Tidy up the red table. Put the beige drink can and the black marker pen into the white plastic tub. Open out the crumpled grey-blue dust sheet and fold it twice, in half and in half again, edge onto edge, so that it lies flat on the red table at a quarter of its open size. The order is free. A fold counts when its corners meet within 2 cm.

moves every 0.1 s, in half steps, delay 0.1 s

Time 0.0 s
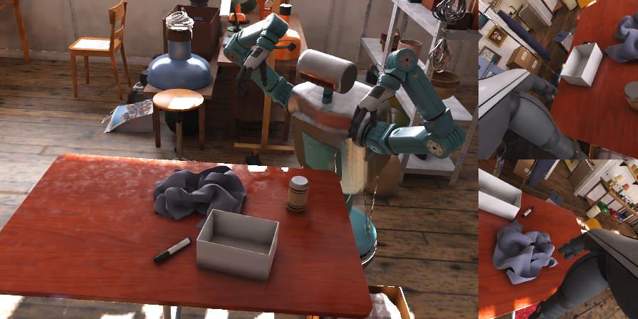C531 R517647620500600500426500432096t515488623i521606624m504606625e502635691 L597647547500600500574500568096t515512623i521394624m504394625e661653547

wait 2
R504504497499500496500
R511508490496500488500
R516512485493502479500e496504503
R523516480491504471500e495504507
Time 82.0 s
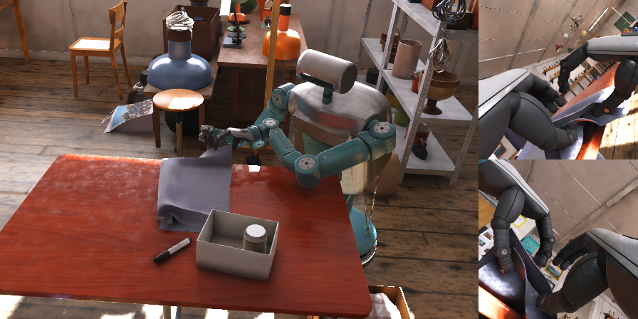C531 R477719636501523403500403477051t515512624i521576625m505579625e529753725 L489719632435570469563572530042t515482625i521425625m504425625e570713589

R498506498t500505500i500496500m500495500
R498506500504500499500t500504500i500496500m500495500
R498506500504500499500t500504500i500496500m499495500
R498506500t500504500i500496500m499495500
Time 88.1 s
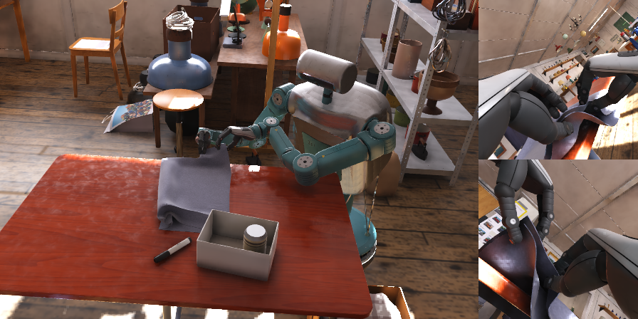C531 R472724635496528404499404472000t517538625i521549625m505548626e528753725 L490720636435570469563572530018t515469624i521437626m504437625e569714593

hold
R497496494500494500500
R496492488500488500500
R495490483500484500500
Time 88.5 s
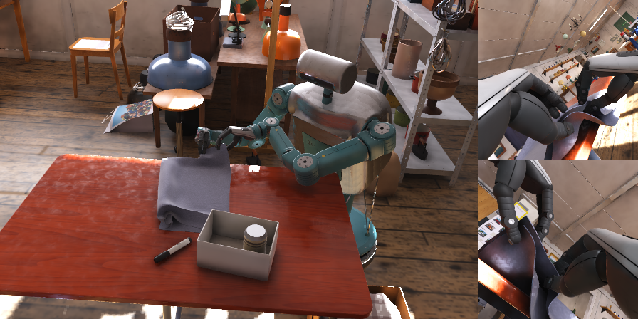C531 R471724635499527404500404473000t517538625i521549625m505548626e527753724 L490720636435570469563572530018t515470624i521437626m504437625e569714593

R495488483500482500500
R495488483500482500500
R495488483500482500500
R495490485500482500500
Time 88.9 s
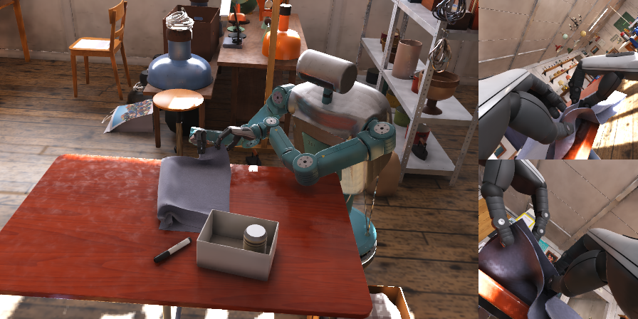C531 R471721631511527404503404473000t516538625i521549625m505548626e520750720 L490720636435570469563572530018t515470624i521437626m504437625e569714593

R494492487500486500500
R497494492500492500500
hold
hold
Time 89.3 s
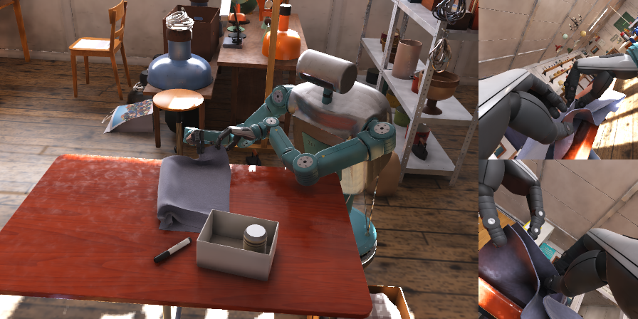C531 R470720629519527406506404473000t516538625i521549625m505548626e514748716 L490720636435570469563572530018t515470624i521437626m504437625e569714593

hold
R500502500500504500500
R502500500500506500500
R502500500500508500500
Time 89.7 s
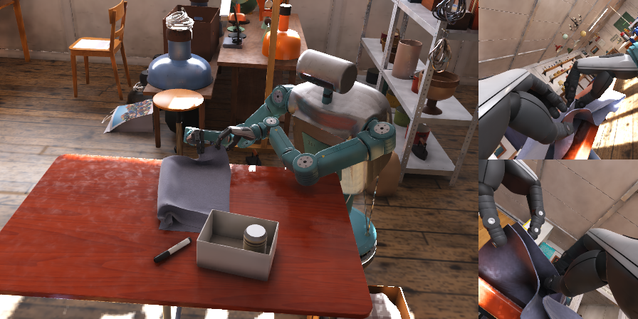C531 R470720629518527406505404473000t516538625i521549625m505548626e514748717 L490720636435570469563572530018t515470624i521437626m504437625e569714593

R502500498500512500500
R502500498500512500500
R502500500500512500500
R502500500500510500500
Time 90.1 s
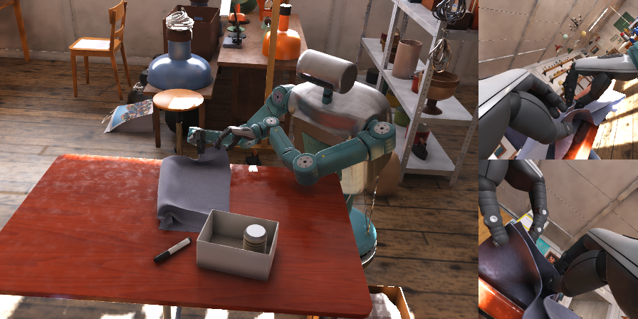C531 R470720628511528404503404473000t516538625i521549625m505548626e517749718 L490720636435570469563572530018t515470624i521437626m504437625e569714593

R502500500500508500500
hold
R500500500
hold
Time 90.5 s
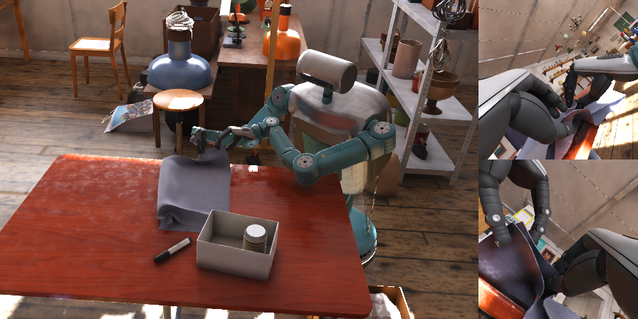C531 R471720628506528404502404472000t517538625i521549625m505548626e520751719 L490720636435570469563572530018t515470624i521437626m504437625e569714593

hold
R500500498500504500500
R500500498500508500500
R501500496500512500500e514504510
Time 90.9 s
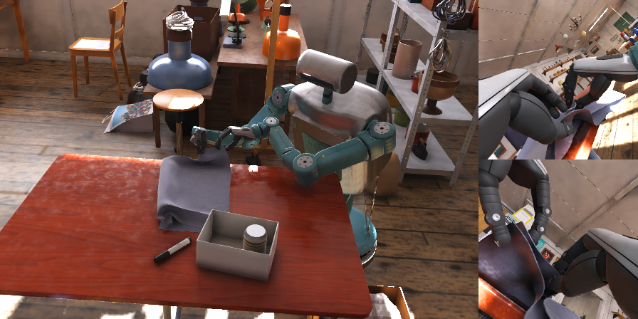C531 R470720628504528404501404472000t517538625i521549625m505548626e520751719 L490720636435570469563572530018t515470624i521437626m504437625e569714593

R501500496500514500500
R501500496500512500500
R502500498500510500500
hold
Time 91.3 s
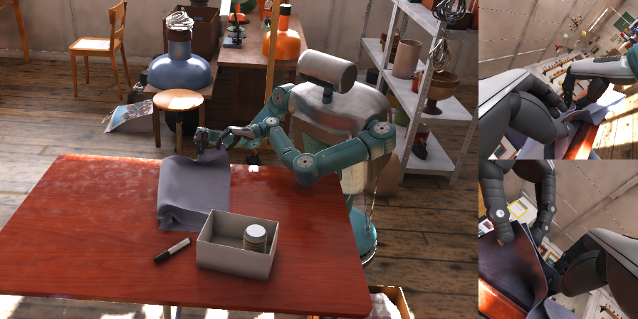C531 R470720627496528404499404472000t517538625i521549625m505548626e523752721 L490720636435570469563572530018t515470624i521437626m504437625e569714593

hold
hold
hold
Lt500494500i500507500m500505500
hold
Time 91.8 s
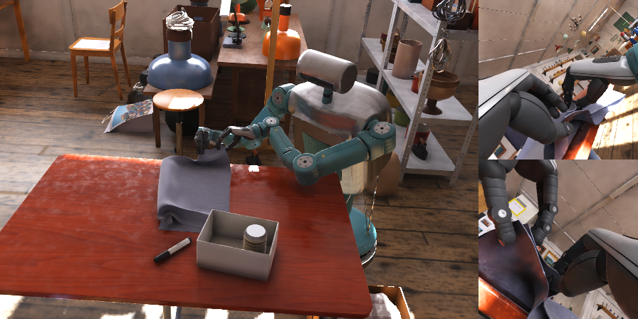C531 R470720627494528404499404472000t517538625i521549625m505548626e524752721 L490720636435570469563572530018t515470625i521437626m504437625e569714593

Lt500494500i500507499m500505500
Lt500495500i500507499m500505500
Lt500495500i500506500m500505500
Lt500495500i500505500m500505500
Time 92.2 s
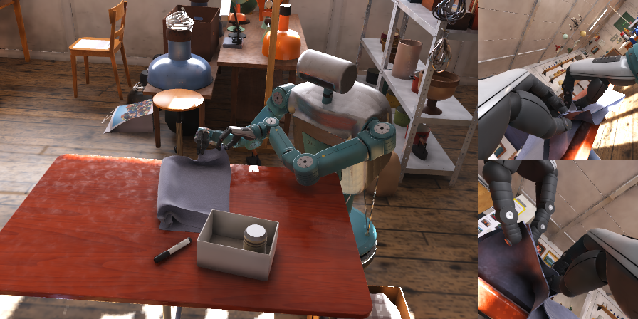C531 R470720627494528404499404472000t517538625i521549625m505548626e524752721 L490720636435570469563572530003t515463625i521445626m504443625e569714593

Lt500494500i500507499m500505500
Lt500491499i500507498m500506500
Lt500496498i500504498m500506499
Lt500493497i499505498m500503498
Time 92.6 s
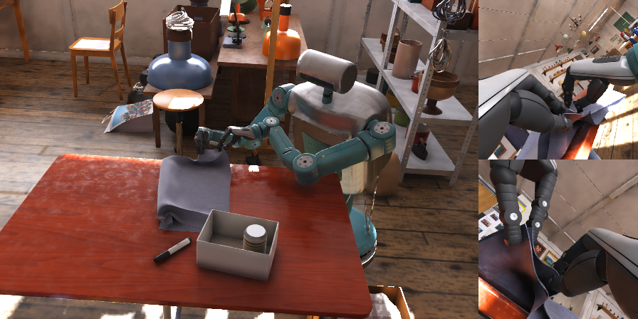C531 R470720627494528404499404472000t517538625i521549625m505548626e524752721 L490720636435570469563572530001t515463627i522448626m504447627e569714593

Lt500486496i499508497m500504497
Lt501480494i499510496m501505497
Lt502477493i498511496m501506497
hold
hold
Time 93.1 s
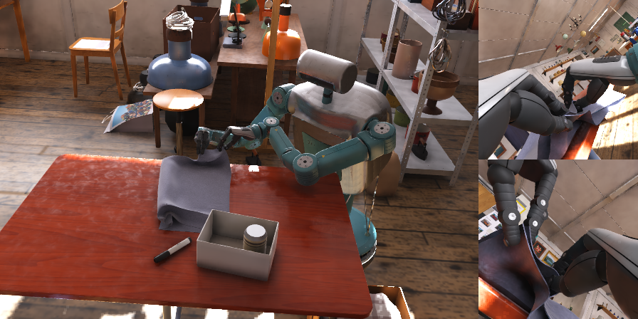C531 R470720627494528404499404472000t517538625i521549625m505548626e524752721 L490720636435570469563572530000t515464626i522450625m504448626e569714593

Lt502479493
hold
hold
Rt500513496i499495498m500497498
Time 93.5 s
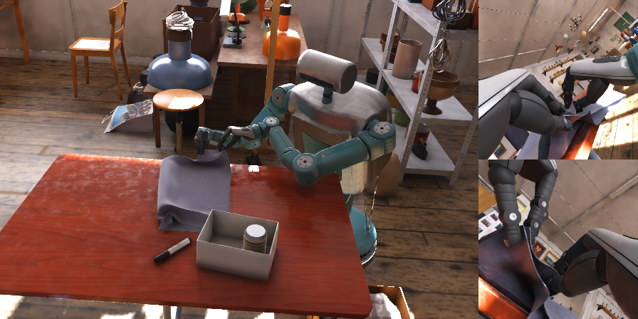C531 R470720627494528404499404472000t517538625i521549625m505548626e524752721 L490720636435570469563572530000t514463626i520449626m504448626e569714593

Rt499500498i500507500m499509500
Rt499487499i500519501m499520500
Rt499482500i500521501m500523500
Rt499483501i500519500m500518500
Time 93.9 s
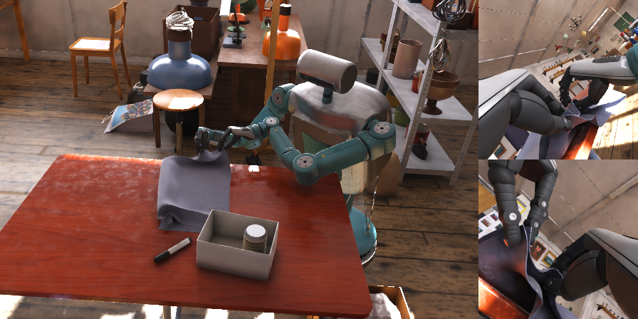C531 R470720627494528404499404472014t516532624i521560626m504561626e524752721 L490720636435570469563572530000t514463626i520449626m504448626e569714593

Ri500510499
Rt500497500
Ri500501500
hold
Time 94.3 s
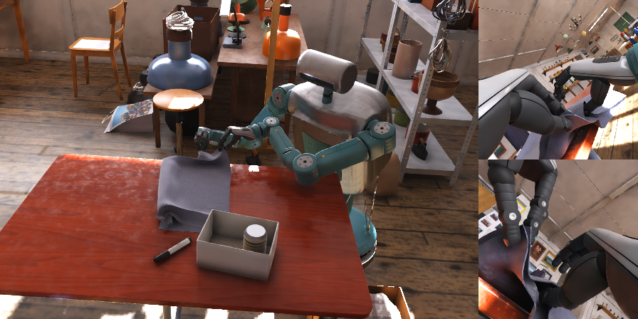C531 R470720627494528404499404472040t515519625i521574625m504574626e524752721 L490720636435570469563572530000t514463626i520449626m504448626e569714593

hold
hold
hold
R499498508
R498496523498498500500
